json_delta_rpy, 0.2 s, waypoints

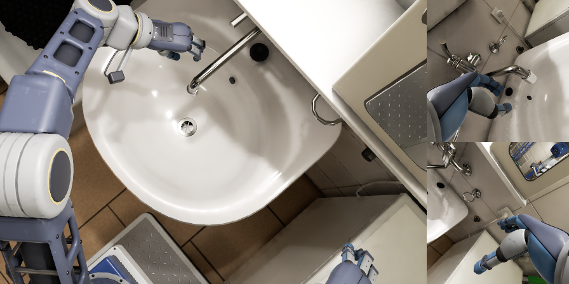R 568 -20 1246, 0 0 -100, 100 0 0, 81, tips 13 -10 103, 18 89 104, 3 90 105, -11 90 102. L 667 414 1010, 18 -14 -97, -77 60 -23, 27, tips 13 -20 104, 20 -59 105, 5 -60 105, -9 -34 56. Camera 518 155 1861, 9 10 -99, 76 -65 0

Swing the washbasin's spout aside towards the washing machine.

{"right": {"position": {"x": -0.2, "y": -0.1, "z": 0.1}}, "left": {"position": {"x": 0.3, "y": -14.1, "z": 0.5}, "grip": 0.34, "thumb": {"thumb_x": -0.4, "thumb_y": 1.0, "thumb_z": 0.3}, "index": {"index_x": 0.0, "index_y": 0.3, "index_z": 0.1}, "middle": {"middle_x": 0.0, "middle_y": -0.2, "middle_z": 0.1}, "ring": {"ring_x": 0.0, "ring_y": -0.1, "ring_z": 0.0}}}
